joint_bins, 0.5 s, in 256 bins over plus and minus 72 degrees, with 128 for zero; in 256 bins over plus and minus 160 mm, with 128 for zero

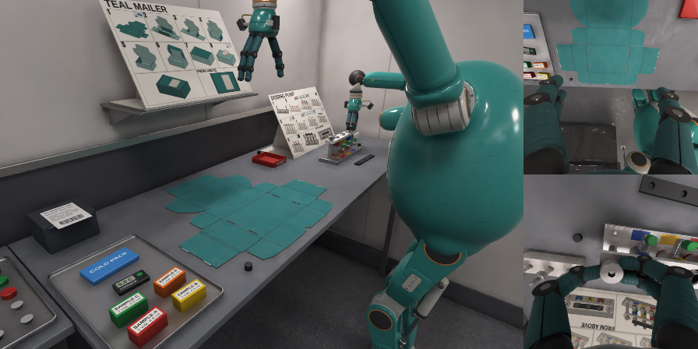R joints 59 75 -46 102 -95 96 117, 439 -358 99, -2 -4 -100, -20 98 -3, 20, tips 0 -19 129, 12 17 129, -12 18 130. L joints -14 145 28 79 -39 95 -78, 395 378 398, 1 1 -100, 0 -100 -1, 126, tips 0 75 145, 12 -74 147, -12 -74 147. Torso joints 487. Base. Camera -129 1036 461, 58 -72 -38, -78 -63 0

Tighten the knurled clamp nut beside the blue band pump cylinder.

127 128 129 127 128 128 153 8 128 128 128 128 128 128 128 128 128 128 128 128 128 128 128 128 255 128 128 128 128 128 128 128 128 128 128 128 128 128
